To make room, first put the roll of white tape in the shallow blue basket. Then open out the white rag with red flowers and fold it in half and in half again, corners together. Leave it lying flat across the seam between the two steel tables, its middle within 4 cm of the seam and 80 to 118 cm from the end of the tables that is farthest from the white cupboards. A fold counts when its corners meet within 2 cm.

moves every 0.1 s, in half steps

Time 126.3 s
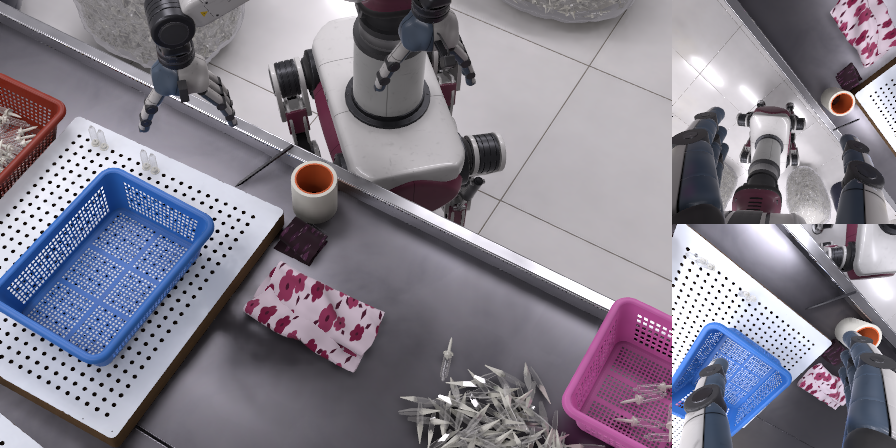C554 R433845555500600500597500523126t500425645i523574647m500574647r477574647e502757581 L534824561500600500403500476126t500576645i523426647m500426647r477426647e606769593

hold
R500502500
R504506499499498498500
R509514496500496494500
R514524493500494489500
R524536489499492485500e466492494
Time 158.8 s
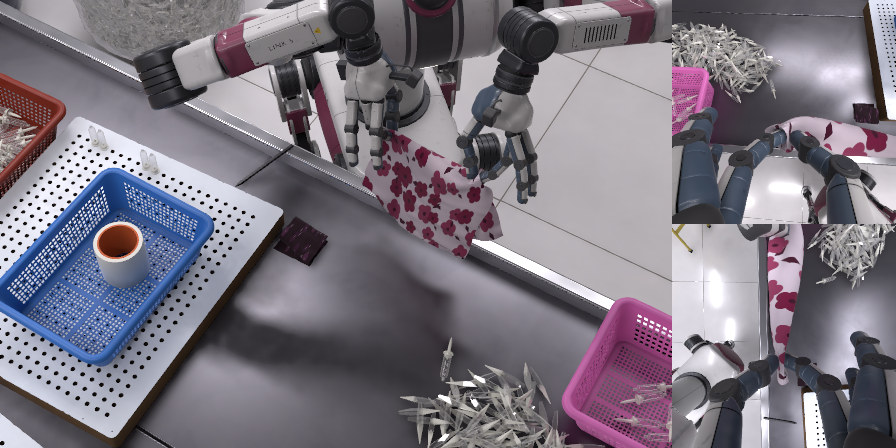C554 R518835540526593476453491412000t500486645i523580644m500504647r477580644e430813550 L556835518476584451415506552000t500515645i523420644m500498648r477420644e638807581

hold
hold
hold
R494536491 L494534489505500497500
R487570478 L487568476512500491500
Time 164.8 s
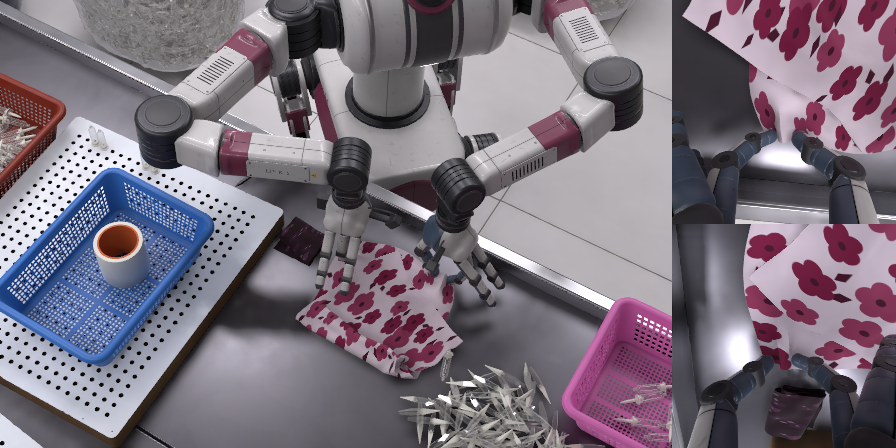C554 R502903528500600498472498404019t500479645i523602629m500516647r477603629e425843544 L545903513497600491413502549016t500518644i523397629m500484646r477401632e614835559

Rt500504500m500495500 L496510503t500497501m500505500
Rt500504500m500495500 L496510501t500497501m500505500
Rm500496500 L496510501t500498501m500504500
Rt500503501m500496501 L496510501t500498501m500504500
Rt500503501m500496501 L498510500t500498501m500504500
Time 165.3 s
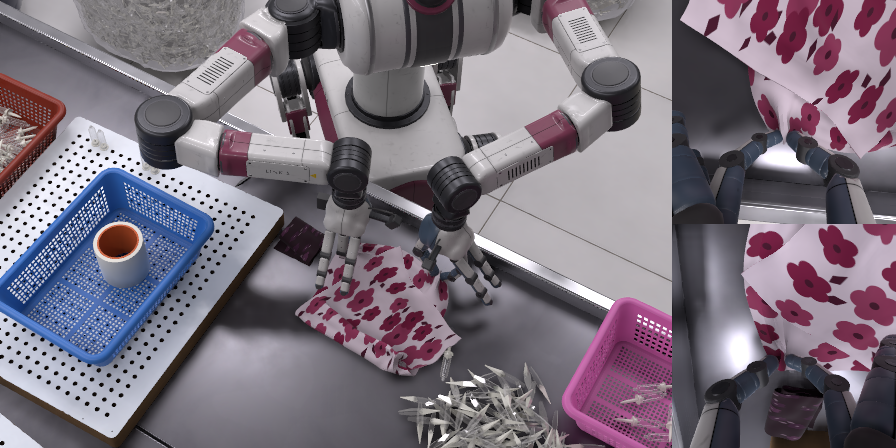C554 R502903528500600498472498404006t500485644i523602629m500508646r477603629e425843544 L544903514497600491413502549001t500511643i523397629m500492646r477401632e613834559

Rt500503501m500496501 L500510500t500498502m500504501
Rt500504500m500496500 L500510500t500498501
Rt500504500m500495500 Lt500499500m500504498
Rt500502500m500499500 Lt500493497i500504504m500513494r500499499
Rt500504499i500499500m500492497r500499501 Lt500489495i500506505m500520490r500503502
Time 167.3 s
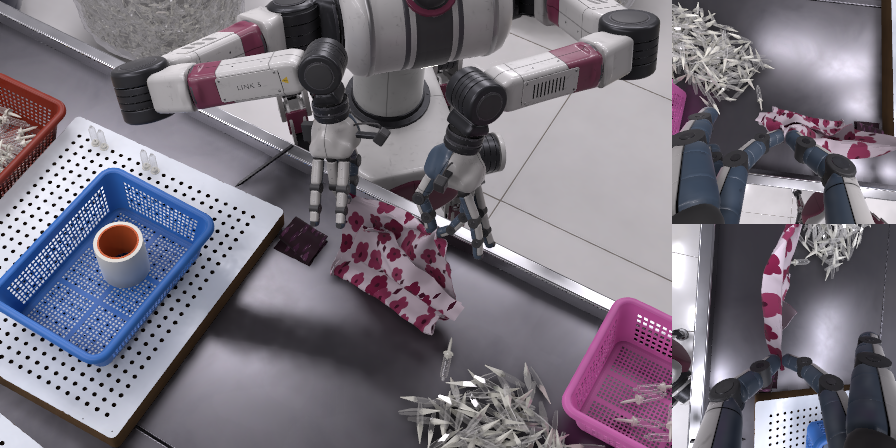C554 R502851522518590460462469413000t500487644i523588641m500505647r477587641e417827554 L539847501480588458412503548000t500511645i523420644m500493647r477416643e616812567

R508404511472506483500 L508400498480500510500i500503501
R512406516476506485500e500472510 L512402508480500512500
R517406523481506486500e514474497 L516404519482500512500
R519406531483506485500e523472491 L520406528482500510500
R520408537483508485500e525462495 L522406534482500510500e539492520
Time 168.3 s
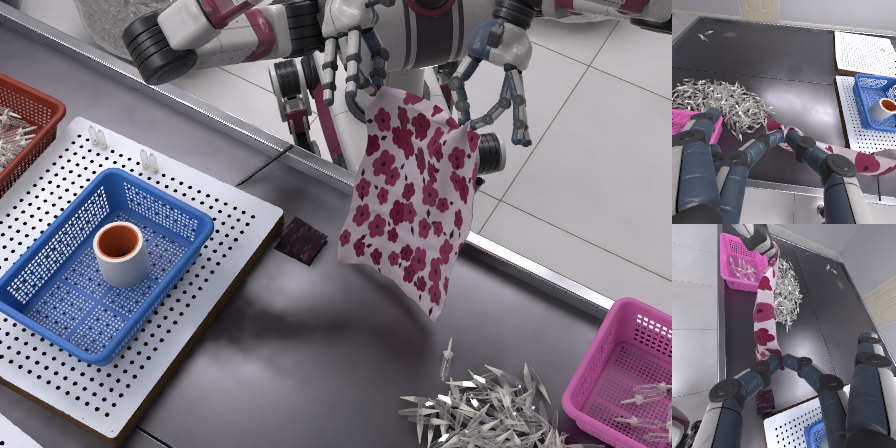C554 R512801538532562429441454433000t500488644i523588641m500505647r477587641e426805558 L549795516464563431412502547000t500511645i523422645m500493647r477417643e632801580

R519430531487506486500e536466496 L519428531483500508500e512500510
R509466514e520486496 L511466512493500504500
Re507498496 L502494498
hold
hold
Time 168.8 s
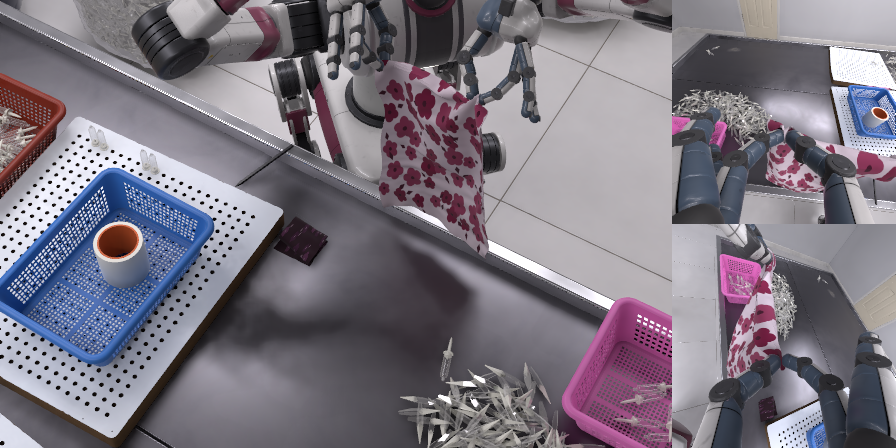C554 R513794541533558426438454436000t500488644i523588641m500505647r477587641e431801557 L550788519463558427412502547000t500511645i523422645m500493647r477417643e633801581

hold
hold
hold
R500500500
hold
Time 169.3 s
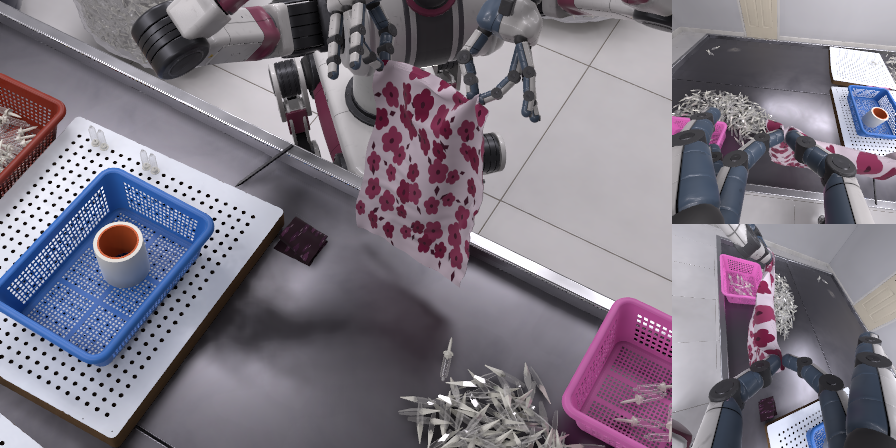C554 R513794541533558426438454436000t500488644i523588641m500505647r477587641e431801557 L550788519463558427412502547000t500511645i523422645m500493647r477417643e633801581

hold
hold
hold
hold
hold
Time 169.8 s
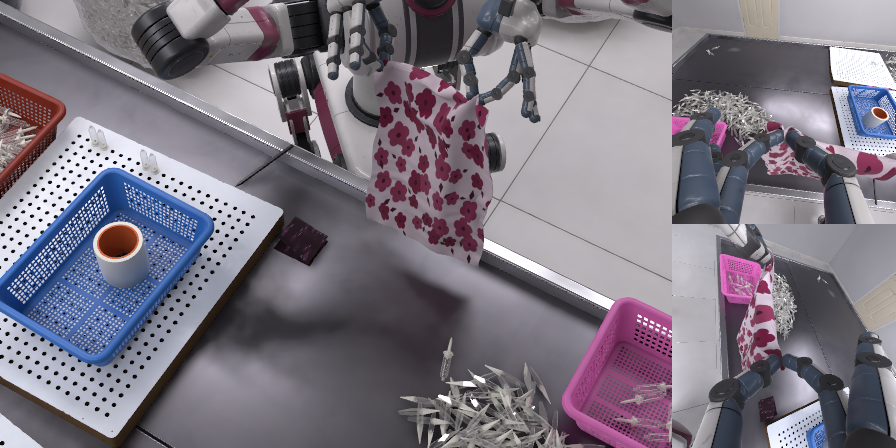C554 R513794540533558426438454436000t500488644i523588641m500505647r477587641e431801557 L550788518463558427412502547000t500511645i523422645m500493647r477417643e633801581

hold
hold
hold
hold
hold
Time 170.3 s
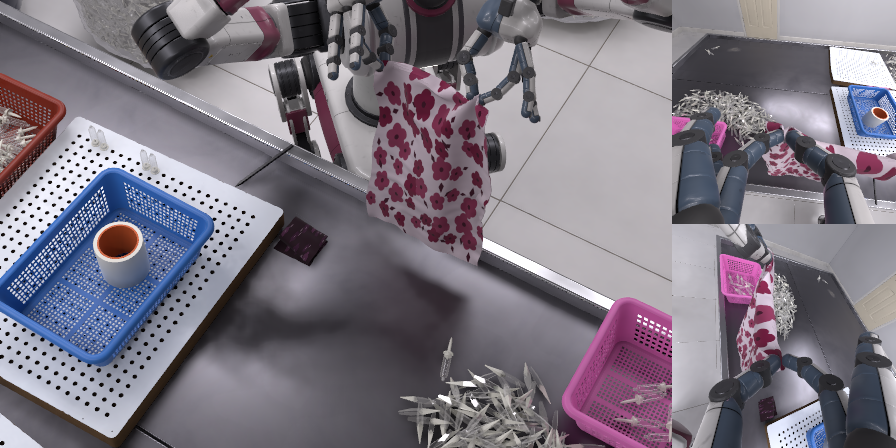C554 R513794540533558426438454436000t500488644i523588641m500505647r477587641e431801557 L550788518463558428412502547000t500511645i523422645m500493647r477417643e633801581

hold
hold
hold
hold
hold
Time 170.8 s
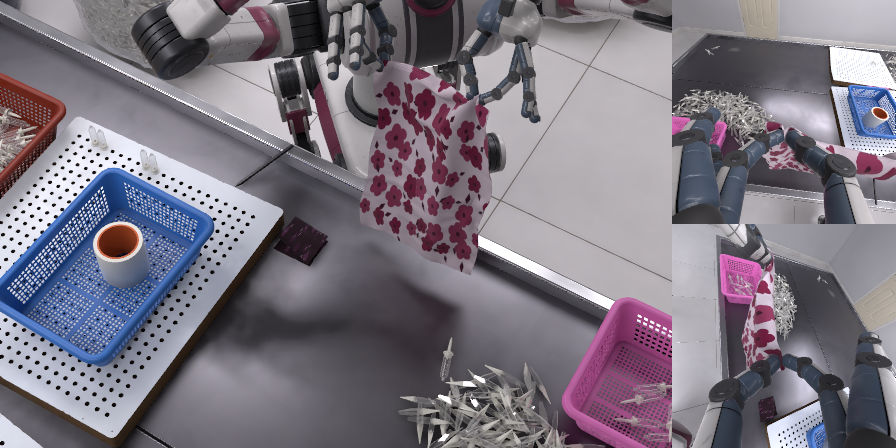C554 R513794540533558426438454436000t500488644i523588641m500505647r477587641e431801557 L550788518463558428412502547000t500511645i523422645m500493647r477417643e633801581

hold
hold
hold
hold
hold
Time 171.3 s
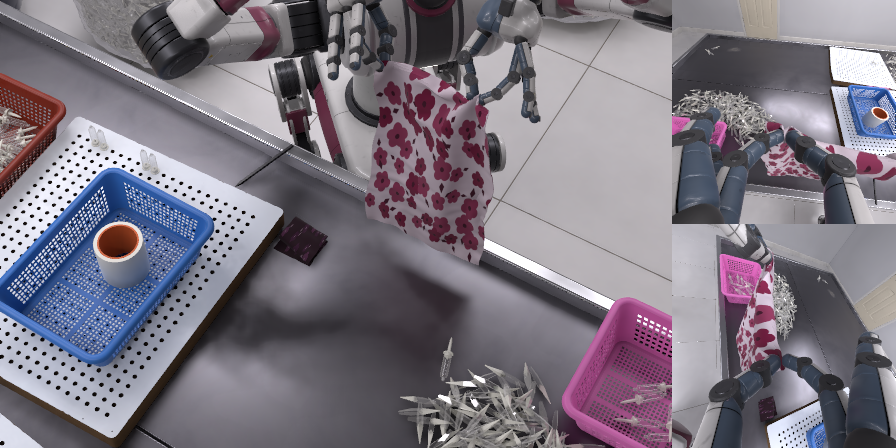C554 R513794540533558426438454436000t500488644i523588641m500505647r477587641e431801557 L550788518463558428412502547000t500511645i523422645m500493647r477417643e633801581

hold
hold
hold
hold
hold
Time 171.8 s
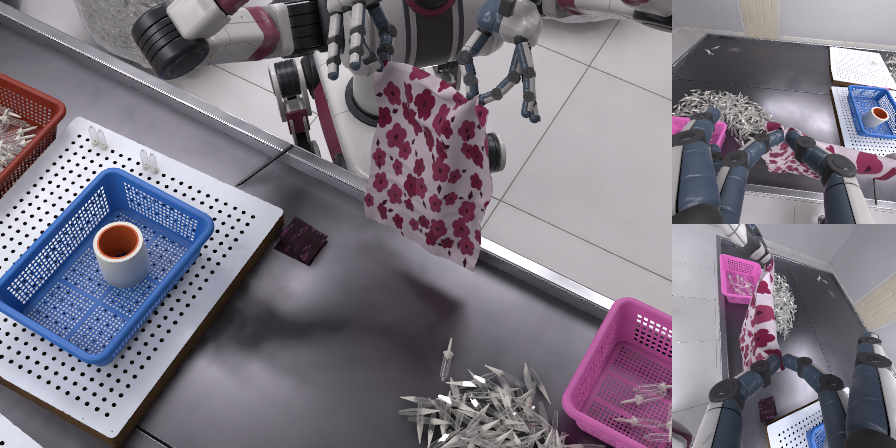C554 R513794540533558426438454436000t500488644i523588641m500505647r477587641e431801557 L550788518463558428412502547000t500511645i523422645m500493647r477417643e633801581

hold
hold
hold
hold
hold
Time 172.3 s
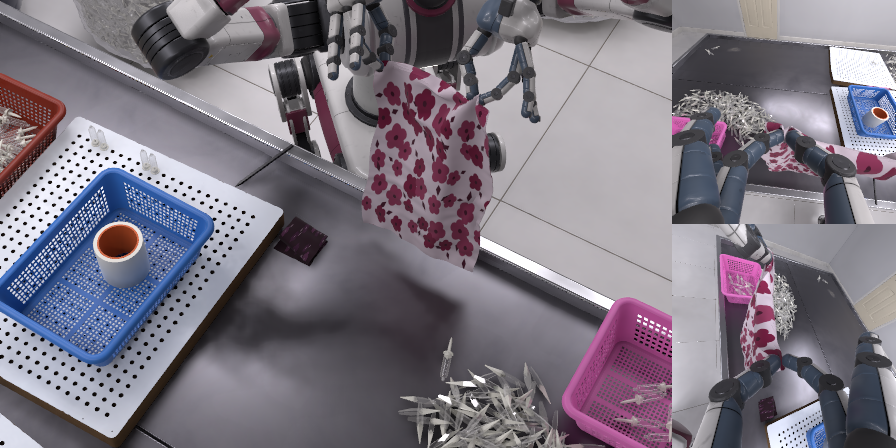C554 R513794540533558426438454436000t500488644i523588641m500505647r477587641e431801557 L550788518463558428412502547000t500511645i523422645m500493647r477417643e633801581

hold
hold
hold
hold
hold
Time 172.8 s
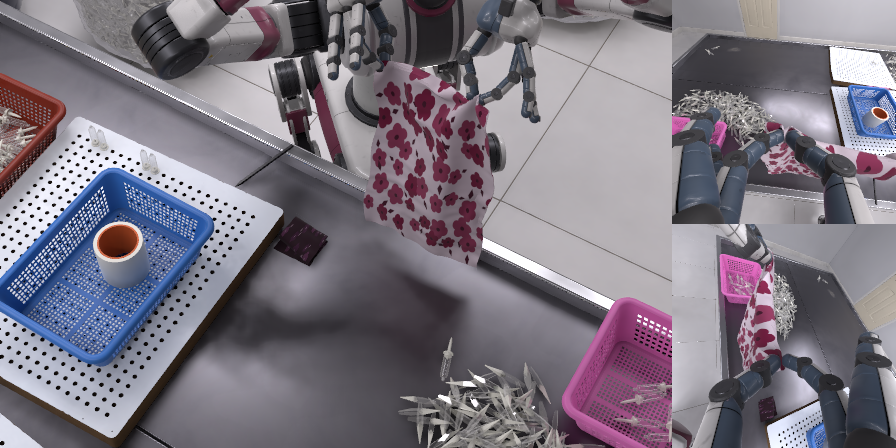C554 R513794540533558426438454436000t500488644i523588641m500505647r477587641e431801557 L550788518463558428412502547000t500511645i523422645m500493647r477417643e633801581

hold
hold
hold
hold
hold
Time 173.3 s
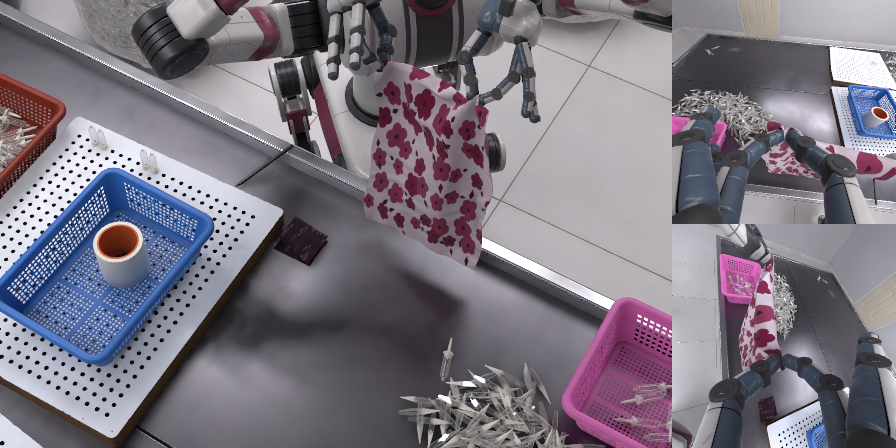C554 R513794540533558426438454436000t500488644i523588641m500505647r477587641e431801557 L550788518463558428412502547000t500511645i523422645m500493647r477417643e633801581

hold
hold
hold
hold
hold
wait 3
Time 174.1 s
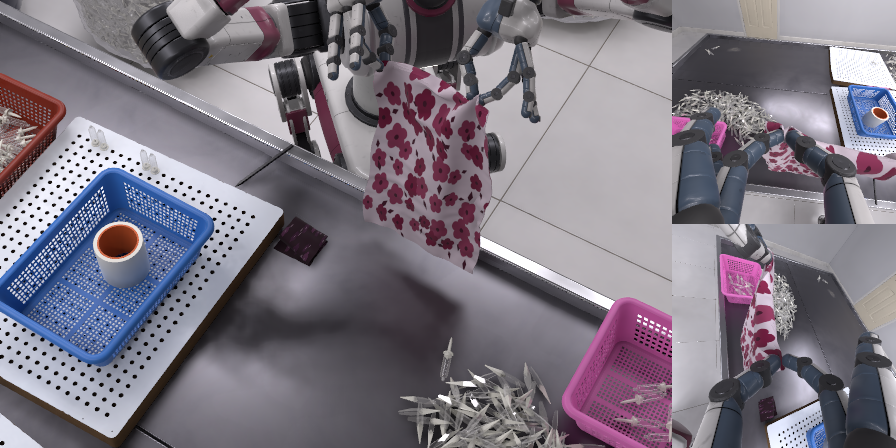C554 R513794540533558426438454436000t500488644i523588641m500505647r477587641e431801557 L550788518463558428412502547000t500511645i523422645m500493647r477417643e633801581

R479512480500500502500 L480518482504500499500
R459526460503498505500 L460536464507500496500
R449542443508496507500 L450552447511500494500
R455552442510496508500 L455558444511500494500
R461558443511496512500e464558495 L461562443511500494500
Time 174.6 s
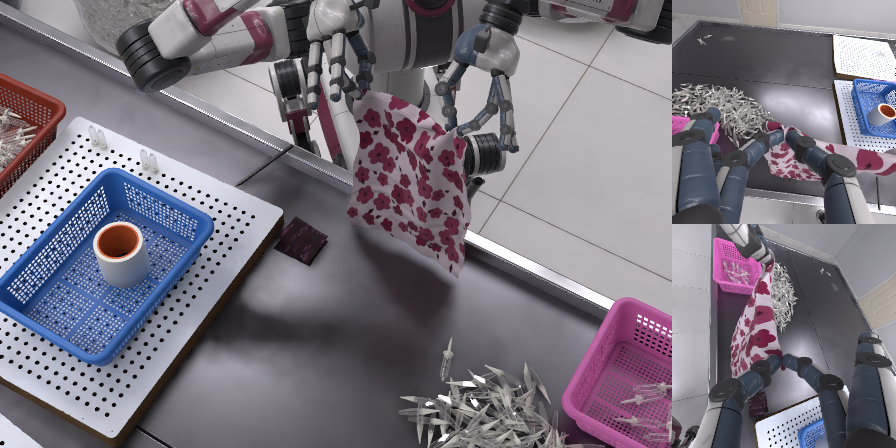C554 R505802530532563429442454433000t500488644i523588641m500505647r477587641e422811557 L542798509465564432412502547000t500511645i523422645m500493647r477417643e624803575

R461564441511496512500 L461564441513500493500
R461566439511496512500 L461566439513500493500
R463564440511494512500 L461564441513500493500
R463564442511494512500 L461562443513500493500
R463566440512496510500 L461566443511500494500
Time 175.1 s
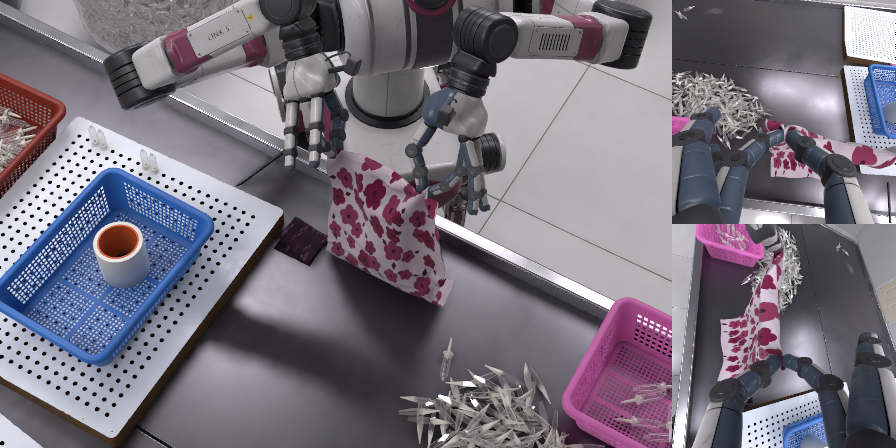C554 R495819515528573438450456425000t500488644i523588641m500505647r477587641e414824558 L532815494469575441412502548000t500511645i523422645m500493647r477417643e609808567

R463564442512496510500 L463566442
R468562445512496510500 L466564446498498500500
R468562447513496512500e493530497 L468564447491498504500
R470562447514496509500e498530492 L469564449487500507500
R470564447514496509500 L469566449485500507500
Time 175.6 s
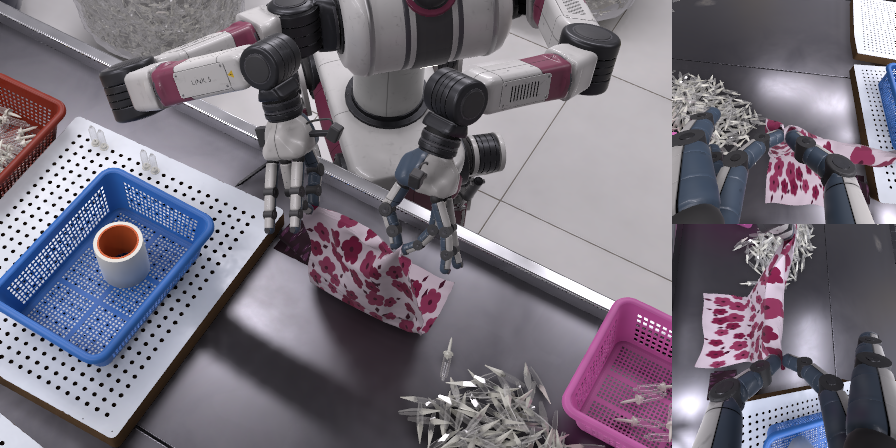C554 R486836501523583449457461418000t500487644i523588641m500505647r477587641e412832558 L522832479469573439412502548000t500511645i523422645m500493647r477417643e599817561

R470562447514496509500 L471564449484500510500
R471562449514496509500 L469564451484500510500
R471562449514496509500 L469564451486500509500
R470562447512496510500 L469564449485500507500
R471558451512496510500 L472560453485500507500
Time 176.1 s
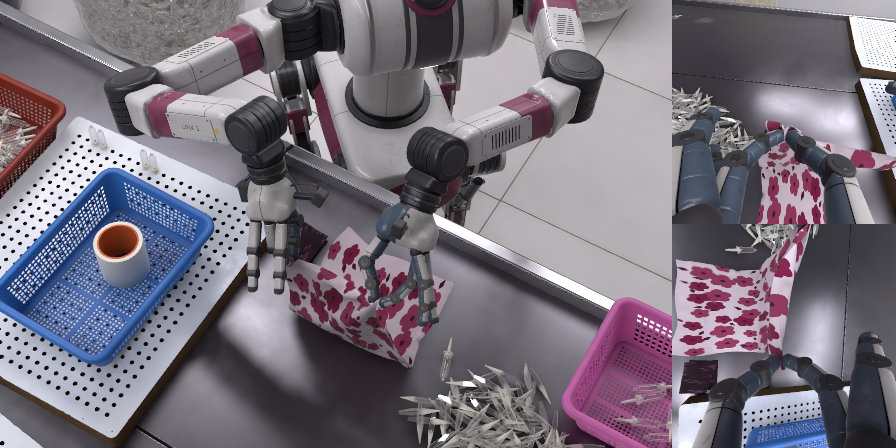C554 R478851488519590460463469412000t500487644i523588641m500505647r477587641e413836556 L515847467465564432412502547000t500511645i523422645m500493647r477417643e593829557

R483536469508498507500 L484538471489500506500
L494514489
R500498502
hold
hold
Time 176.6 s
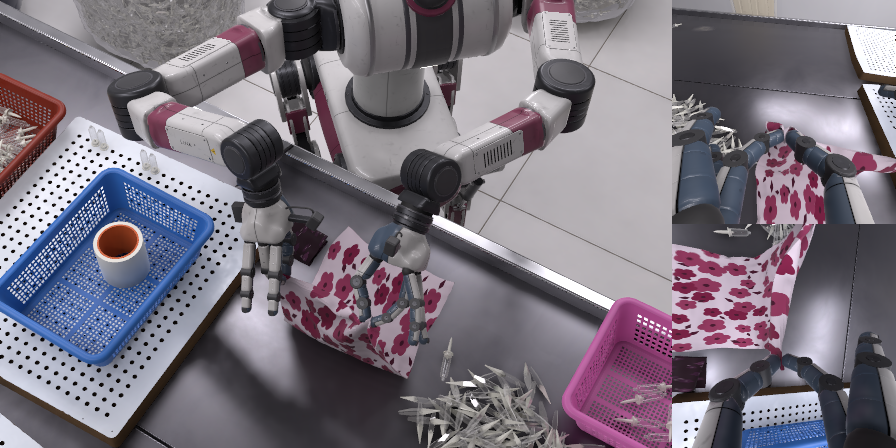C554 R475858483516592465465472411000t500487644i523588641m500505647r477587641e414837554 L512854462463559428412502547000t500511645i523422645m500493647r477417643e592833557

R500502500
hold
hold
hold
hold
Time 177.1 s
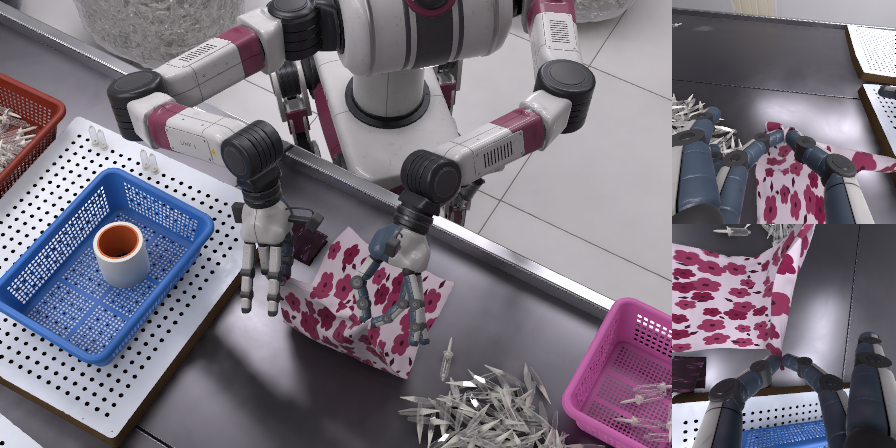C554 R475858483516592465465472411000t500487644i523588641m500505647r477587641e414837554 L512854462463559428412502547000t500511645i523422645m500493647r477417643e592833557

hold
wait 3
R510504518502498502500 L513502524513500493500
R520508537 L526504546527500484500
R526510548502500502500e493510506 L532504557533500481500
R524512548502500502500 L529506559535500480500e501486506
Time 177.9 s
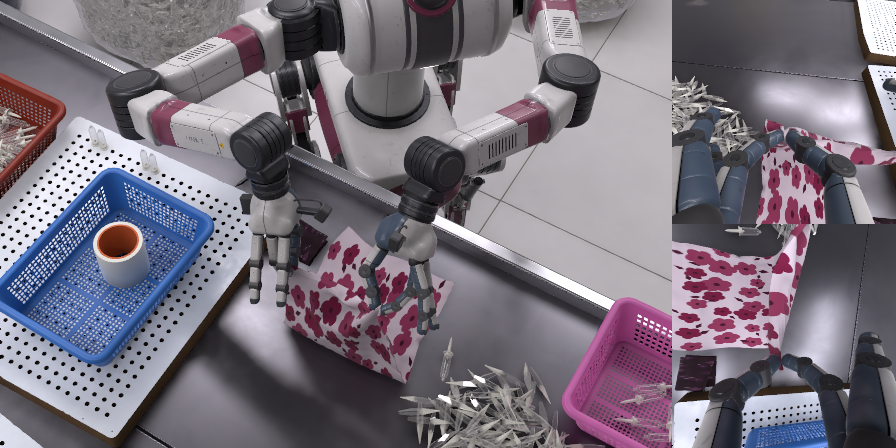C554 R479859490515593465466472410000t500487644i523588641m500505647r477587641e413838555 L516855470468571437412503547000t500511645i523422645m500493647r477417643e593829557

R526518544504498501500 L530512555535500480500e497488505
R526520544506498501500 L530518555535500482500
R524524546507500503500 L530526555531500483500
R524532546509500506500 L530536557527500484500
R526540544514498507500 L530550557524500487500
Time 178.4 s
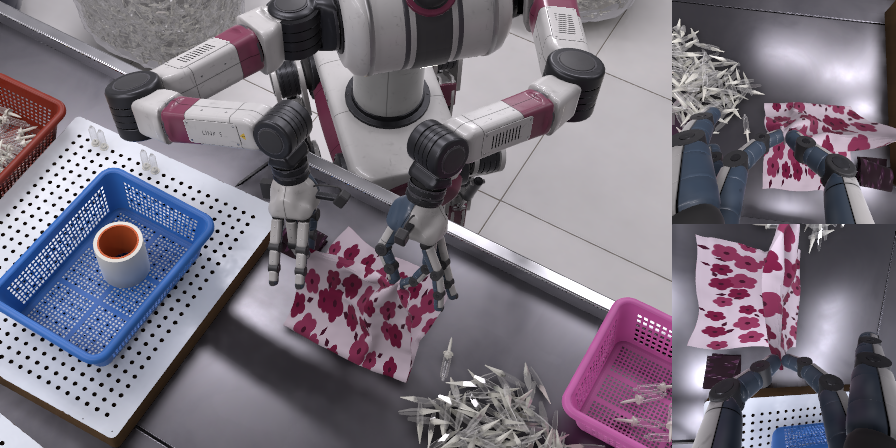C554 R485865502513595470467476409000t500487644i523588641m500505647r477587641e413839555 L524861485481589459412503548000t500511645i523422645m500493647r477417643e595827558

R526546544516496507500 L530560557522500487500
R526552544518496506500 L530566555522500487500
R526554544518498506500 L528568553522500489500
R525554540516498507500 L527568550518500490500
R522552538514498507500 L526562546516500490500
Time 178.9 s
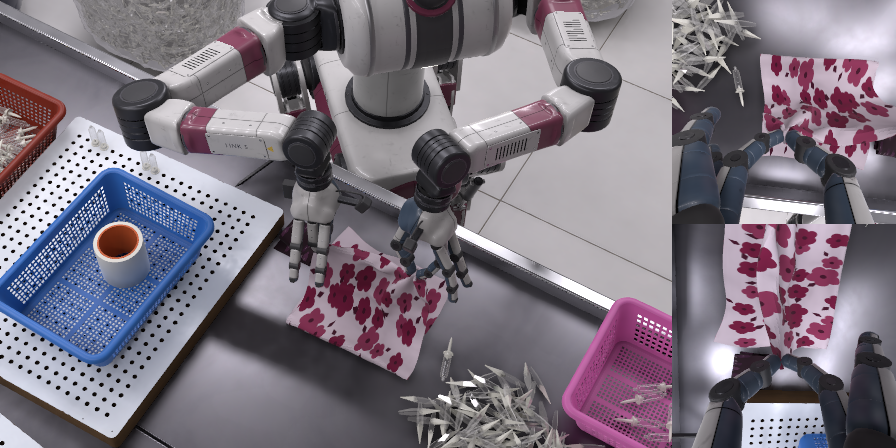C554 R492879513507598484470487405000t500487644i523588641m500505647r477587641e416841552 L532877499490596475413503548000t500511645i523422645m500493647r477417643e603833557

R522550536514500507500e517516482 L524556544515500493500
R522548534514500507500e520520479 L523554540513500493500
R521548532514498507500 L522554538511500494500
R519546531514498507500 L520550537509500496500
R513528522509500504500 L513530524507500496500
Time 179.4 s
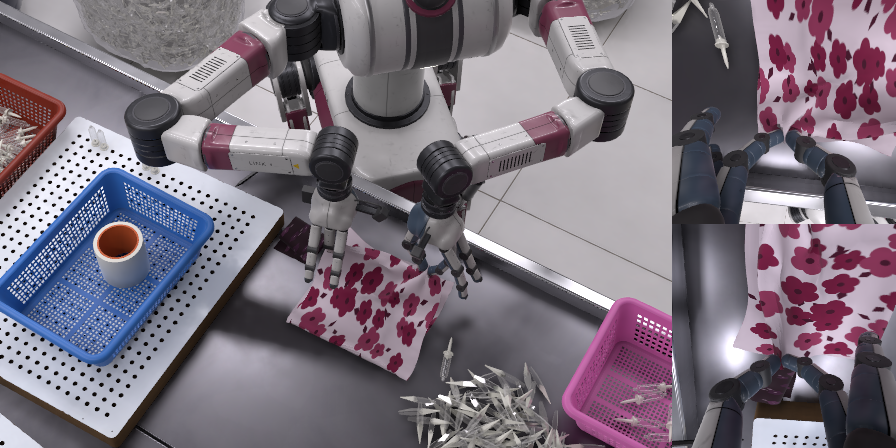C554 R497892522500600496472497404000t500487644i523588641m500505647r477587641e421845547 L538892510495599485413503549000t500511645i523422645m500493647r477417643e610839557

R504510509
hold
hold
hold
hold
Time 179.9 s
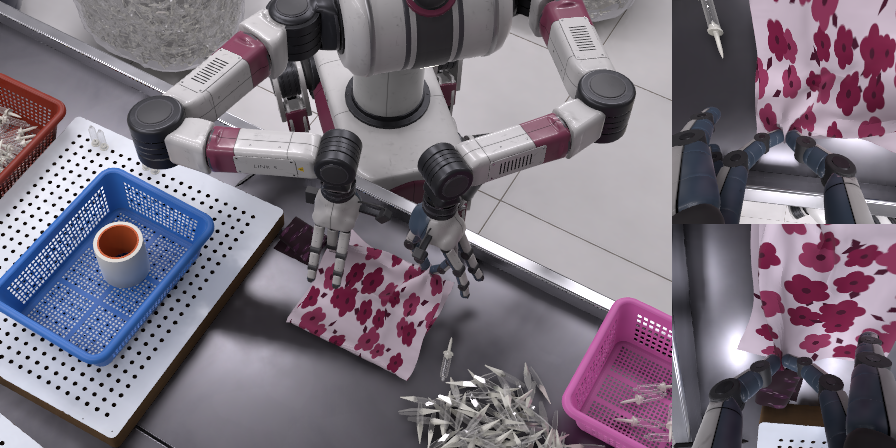C554 R498893524500600498472498404000t500487644i523588641m500505647r477587641e422845546 L539893511496599487413503549000t500511645i523422645m500493647r477417643e610840557

hold
hold
R509504504 L507504503
R516508509 L516508507
R521512512 L520514508502500500500
R519514510 L518514508504500499500
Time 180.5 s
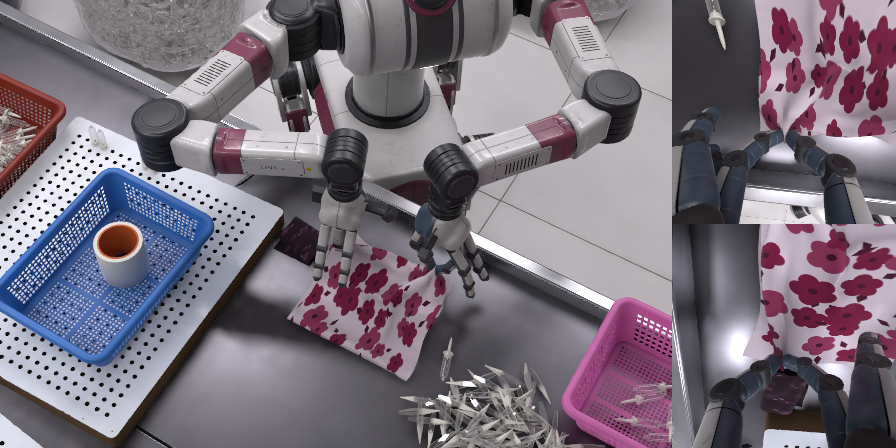C554 R501895525500600498472498404000t500487644i523588641m500505647r477587641e424845545 L542895512497599488413503549000t500511645i523422645m500493647r477417643e613840558

R514518509 L516518507504500499500
R512520508 L514518507504500497500
L507514505
hold
R500500500
hold
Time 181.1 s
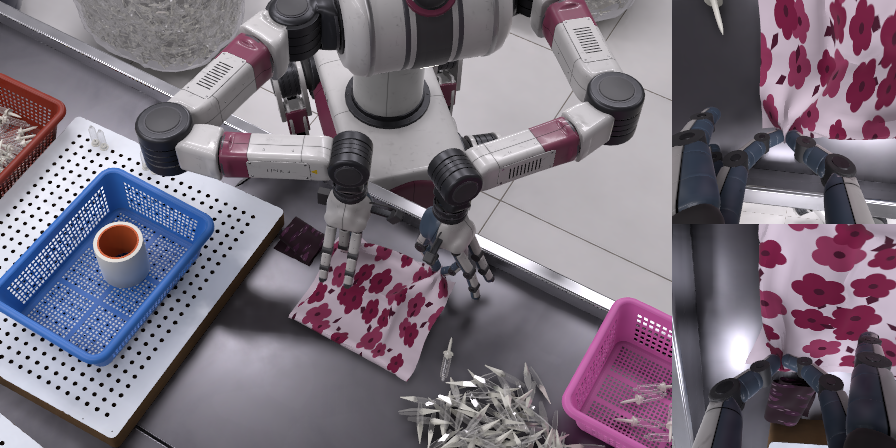C554 R503898527500600498472498404000t500487644i523588641m500505647r477587641e425846544 L544898513498599490413503549000t500511645i523422645m500493647r477417643e615842558

hold
R497504496 L495504505502500500500
R492510493 L491510508
R492516493 L491514508504500499500
R497518495 L495516505504500497500
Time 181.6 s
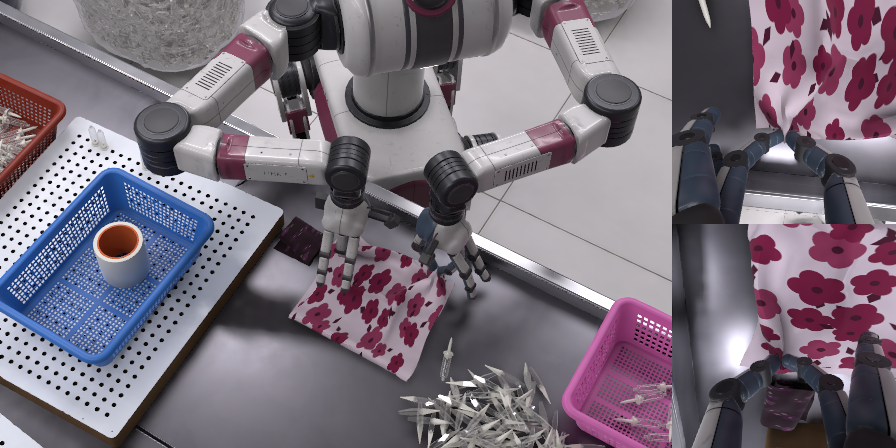C554 R502900525500600498472498404000t500487644i523588641m500505647r477587641e424847544 L543900515498600492413503549000t500511645i523422645m500493647r477417643e614843558

R500518498 L498518502504500497500
R498518500e496514503 L498518502
L498512500502500500500
Lm500520489r500493495
R500506502t500506497i500504497m500489494r500504497 L502506498t500494496i500493497m500512493
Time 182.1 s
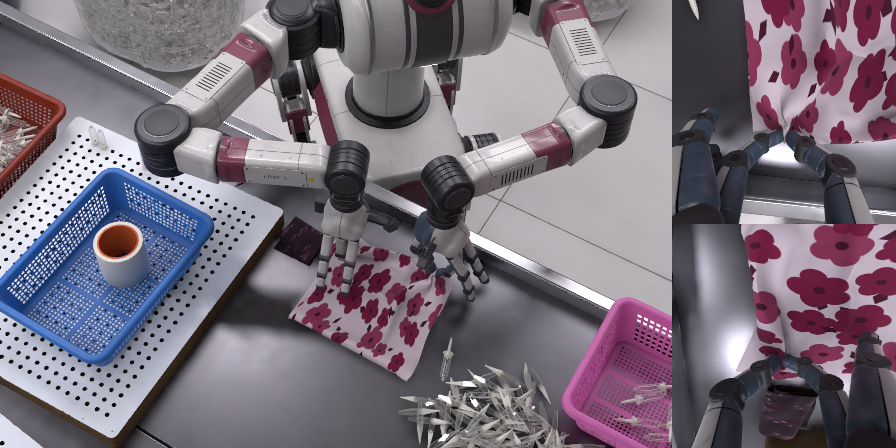C554 R502903525500600498472498404000t500487644i523588641m500505647r477587641e424849545 L542902515499600493413503549000t500510645i523422645m500493647r477416643e612844558

R501506506t500495499i500508494m500506498r500507495 L504506497t500506499i500486492m500495498r500486490
R502504508t500488501i500514489m500518500r500513490 L505506497t500514501i500481489m500484500r500481486
R502504508t500486502m500520501r500513490 L505504497t500516501i500486491m500482500
R502502508t500485502m500517501 L505504497t500517502i500488491m500485501r500489491
R502502508t500486502i500507494m500512501 Lt500515501i500493494r500496496
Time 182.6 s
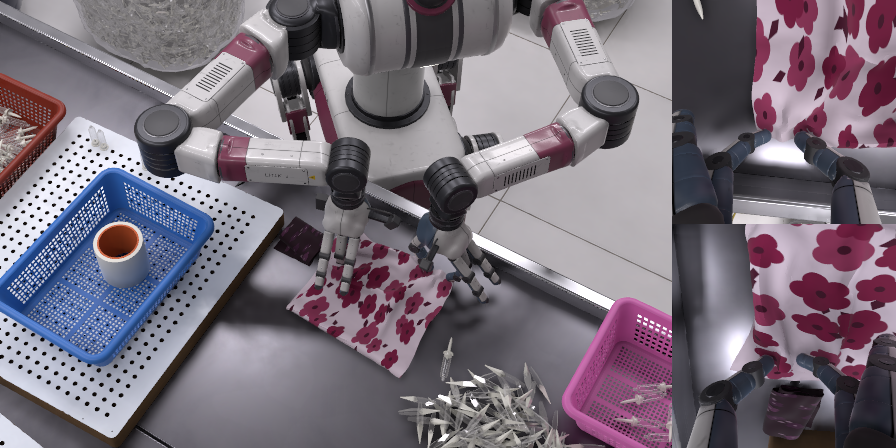C554 R502903527500600498472498404028t500478644i523599632m500524646r477602630e424849545 L544903515499600493413503549028t500522644i523401632m500477646r477399631e613844558

R502504508t500488501i500504496m500508500 L504506497t500512501m500498500r500498498
R504504507t500490501m500501500 L505506497t500510501
R504504507t500496501i500501499 Lt500500501m500504500
R502504508t500506499i500498502m500490498r500499501 L504506497t500492499i500504503m500510497r500504503
R501504506t500513497i500494505m500483495r500495504 L504506497t500487498i500506505m500517495r500506505
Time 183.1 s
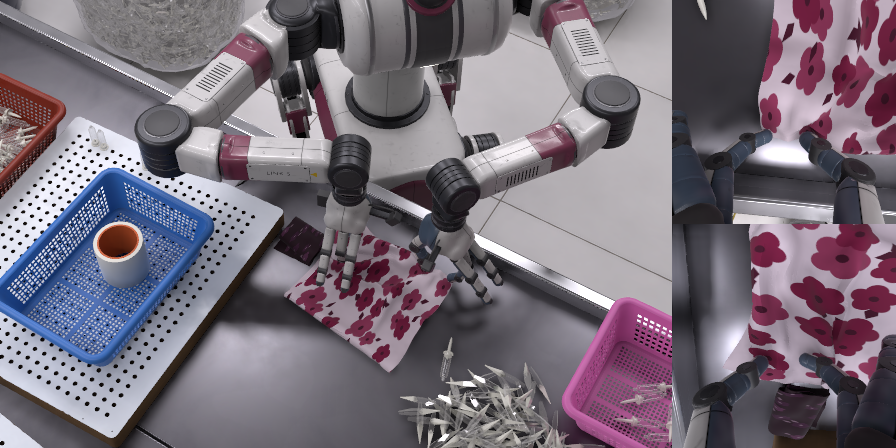C554 R502903529500600498472498404030t500474644i523602630m500522645r477602630e424849544 L544903514499600494413502549025t500525644i523400631m500482645r477400631e614844558

R501504504t500514496m500482494r500493506 Lt500487497i500506505m500516494r500506505
Rt500511497i500494505m500487496r500494505 Lt500492499i500506505m500508498r500506505
R500498502t500492503i500505496m500511504r500504496 L502500500i500506505m500500501r500506505
R500482502t500487505 L502484500t500500501i500507505m500495503r500507505
R500466500t500489504 L502468500t500501502m500495503
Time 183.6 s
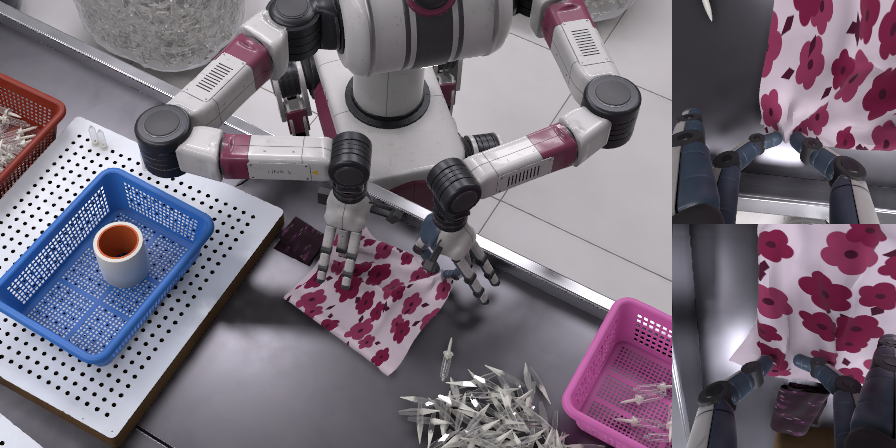C554 R503901530500600498472498404027t500476645i523601630m500520646r477601631e424848544 L545901514499600494413503549008t500516642i523409639m500490643r477409639e614844558

R497452496t500496501 L498456500498500500500i500501500m500496503r500501500
R494446491e500482500 L496450499495500503500t500510502i500487490m500487503r500487490
R488438482e498480502 L491442498485500507500r500489491
R485434477e500478502 L487438497480500510500t500508501r500490492
R488452484e500482502 L489458498
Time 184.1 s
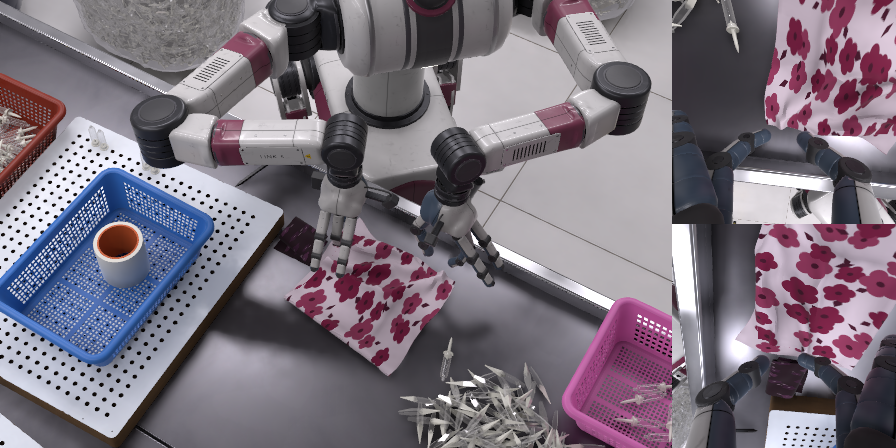C554 R500885526500600498472498404031t500474645i523602629m500524646r477602629e424842545 L543886513494598483413503549030t500525645i523398630m500477647r477399631e616837559

Re502494500 L496486499496500503500
L500502498
hold
hold
R500506498500504500500t500491500m500509500
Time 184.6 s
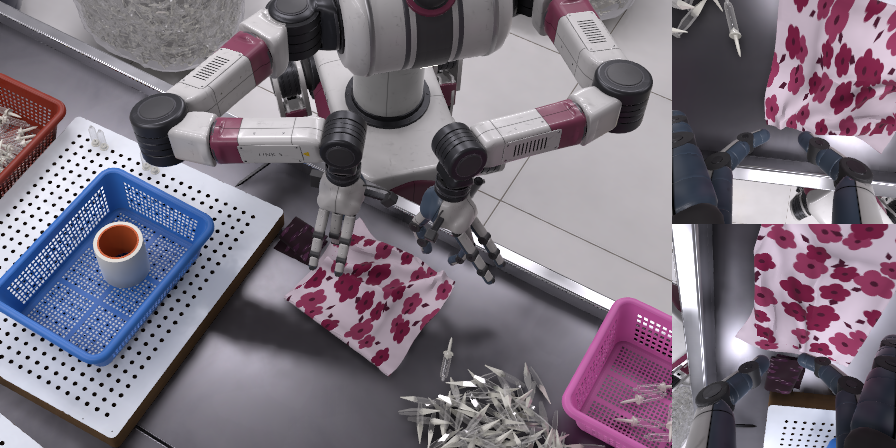C554 R500885526500600498471498404032t500474645i523602629m500524646r477602629e424842545 L543886513494598482413503549031t500525645i523398630m500476647r477397629e617836559

R499512494500510500500t500483500m500517500
R497512495500512500500t500476500m500524500
R497512495500512500500t500475500m500524500
R497512495502512500500
R497512495502514500500
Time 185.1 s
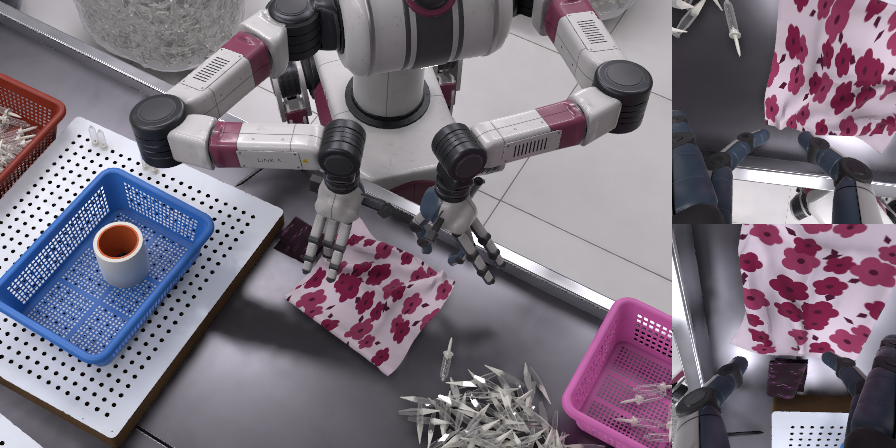C554 R499888524500600499461499408089t500447645i523602629m500553647r477602629e424843545 L543886513494598483413503549031t500525645i523398630m500476647r477397629e617836559

R497512495500514500500
R497512495500512500500
R497512495500512500500
R497512495500512500500
R497512495500512500500
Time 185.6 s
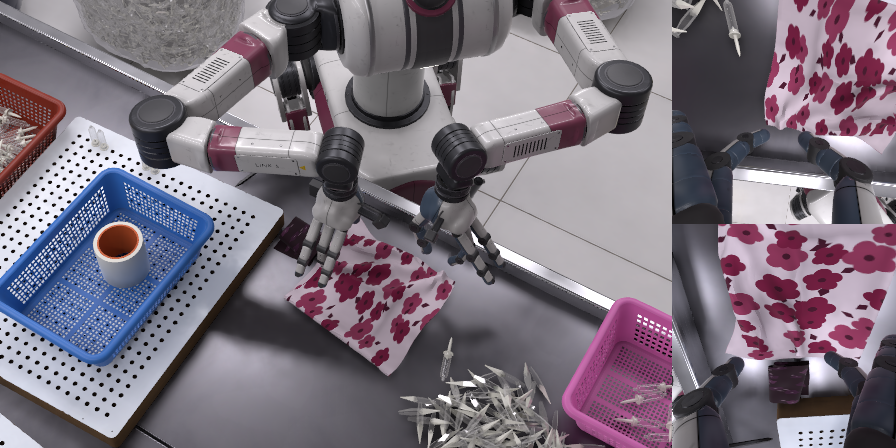C554 R498891523500600499451499413093t500444645i523602629m500554646r477602629e423844546 L543886513494598483413503549031t500525645i523398630m500476647r477397629e617836559

R497512495502512500500
R499512494502512500500
R499512494500512500500
R497512496500512500500
R497512496500512498500
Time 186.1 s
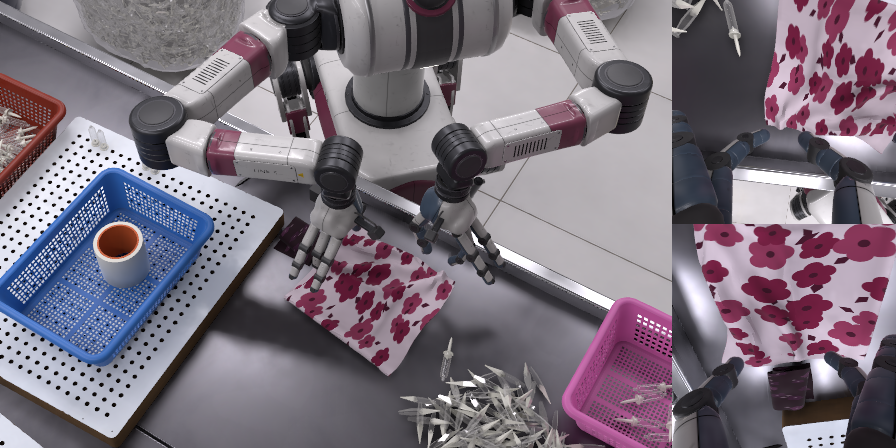C554 R498894522500600500441500419093t500444645i523602629m500554646r477602629e423845546 L543886513494598483413503549031t500525645i523398630m500476647r477397629e617836559

R497512496500512498500
R499514496500510500500
R500518498
R500520498
R498522498
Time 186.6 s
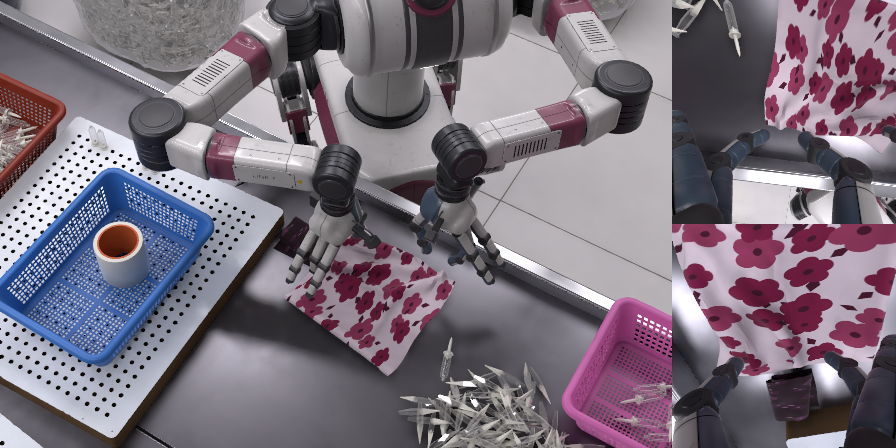C554 R497898521500600500437500422093t500444645i523602629m500554646r477602629e422846546 L543886513494598483413503549031t500525645i523398630m500476647r477397629e617836559

R500522500e498516500
R500522500
R500520500
R500512500
hold
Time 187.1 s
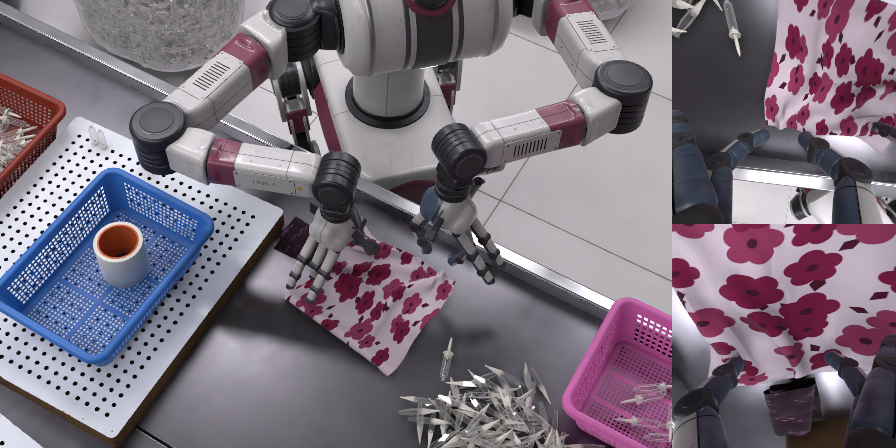C554 R497903521500600500437500422093t500444645i523602629m500555646r477602629e422849546 L543886513494598483413503549031t500525645i523398630m500476647r477397629e617836559

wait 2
R500504500
R500506500t500497499m500503500
R500506502t500496499m500504500
R503506504t500496499m500505500
R503504505500498500500t500494500m500506501
R503504505
